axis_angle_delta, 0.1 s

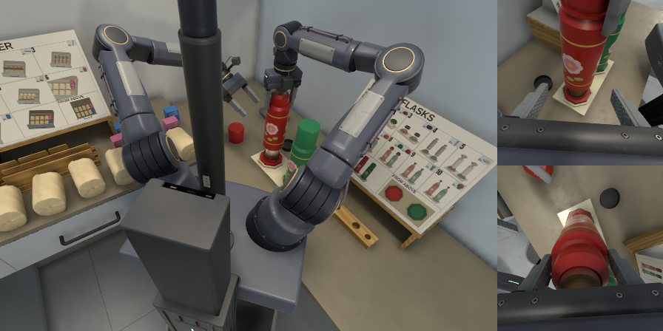R 447 -60 292, 0 0 -100, 52 -85 0, 78. L 473 48 238, -19 -78 -59, -97 23 0, 89. Base. Camera -345 -141 819, 67 15 -73, 26 -96 4

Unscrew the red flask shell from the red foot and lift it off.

right position: 0.0 -0.1 4.7; rotation: -0.87 0.15 -0.48 0.1; gripper: 6.6
left position: 0.0 0.0 0.0
base: 0.0 0.0 0.0
